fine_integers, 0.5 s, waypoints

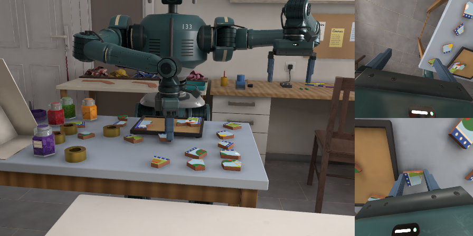R 456 14 28, 0 0 -100, 99 16 0, 49. L 397 391 202, 0 0 -100, 0 -100 0, 110. Base. Camera 1405 65 343, -96 -3 -27, -3 100 2
45625,1358,2806,20363,23892,10,4910,39690,39061,20190,31410,10,-2,11000,0,0,0

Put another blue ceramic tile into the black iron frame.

37629,-2388,6915,12780,28663,-2,4327,39675,38982,20222,31412,10,2,11000,-26,-2,-2
